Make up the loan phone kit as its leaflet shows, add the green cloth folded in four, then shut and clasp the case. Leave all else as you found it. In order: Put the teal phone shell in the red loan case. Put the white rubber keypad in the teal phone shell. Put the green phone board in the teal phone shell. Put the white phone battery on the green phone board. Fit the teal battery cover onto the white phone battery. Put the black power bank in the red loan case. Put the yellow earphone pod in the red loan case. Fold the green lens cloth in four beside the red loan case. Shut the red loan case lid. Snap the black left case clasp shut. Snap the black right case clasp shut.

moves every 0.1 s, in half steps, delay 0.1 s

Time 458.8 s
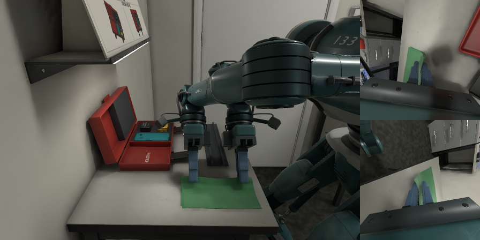C525 R537591357500578437498437422014e540552466 L508591358498578437502563578014e533520328

R501500502 L499500503
R501498506502500499500 L499498507502500499500
R502496512 L500496513
R501492515503500501500 L501494518503500501500
R501490520503500501500 L501490522503500501500e499490514
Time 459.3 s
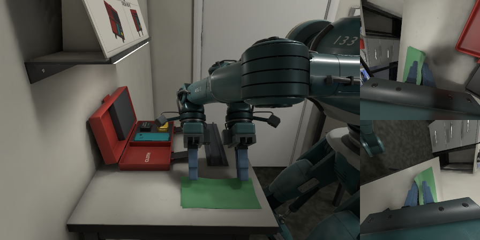C525 R538591359500578438498438422014e540551468 L508591361499579438502562579014e533520329

R500486521504500500500 L501486522504500500500e500480516
R501482520506500499500 L499480519507500501500e502472508
R501474515511500499500 L499472514512500501500e505464497
R499464507516500500500 L500464509515500499500
R498460501521498500500 L501458502520500499500
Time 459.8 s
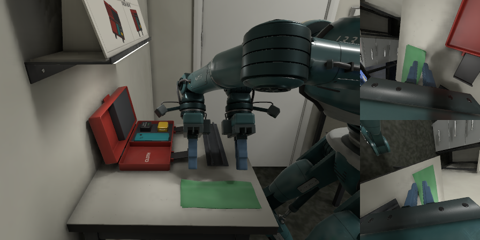C525 R538585363500583444497444417014e538545469 L508584365498583445502555583014e534512330

R498462496522500499500 L501462497522500499500
R500470496520500499500 L500468496519500501500
R501480497513500500500 L501480497512500501500
L499490498506500499500
L500498500
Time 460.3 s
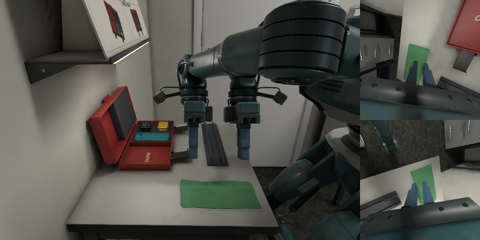C525 R538578363500590456498456410014e536537461 L509578364498590456502544590014e536509321

hold
hold
hold
R500496513503500501526 L503498496504496500528
R501492531508500502500 L503496494512490501500
R502490549512502505500 L506494490521482500500
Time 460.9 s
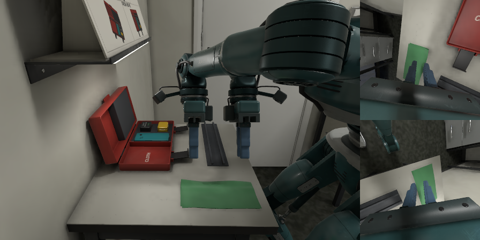C525 R537577366500591459498459409028e535535463 L509577364500592460500540592027e537509318

R504488557515502508500 L508494489524478503500
R506486565515502508500 L509496488524474503500
R506486565517502507500 L508498489520472503500
R504488566517502507500 L508500489515468503500
R500488564518502508500 L509504488511466503500e514498472
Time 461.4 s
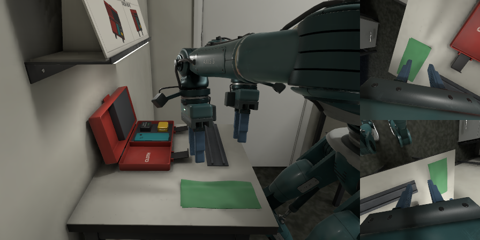C525 R539574382493596472498471404040e536529472 L511576361504598479476522595042e541511306

R493488563516502512500 L511504487509464504500
R485488560513502516500 L509504488507466505500
R480488561512502518500 L508506489507466505500
R479488562513504520500 L508506489506464503500
R476486561513504520500 L509506491508464502500
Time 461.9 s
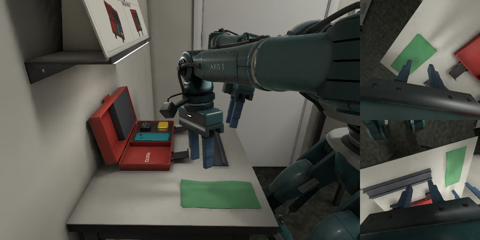C525 R535571396480596482499482402040e538524479 L513577358505599487450514585042e544511301

R473484560512504518500 L509504491509466504500
R473484560512502518500 L509506491509466504500
R476486561512502518500 L510508493507464505500
R470486557511502521500 L512512493505464504500e513502482
R462486552510502522500 L512512493502464504500e512496484
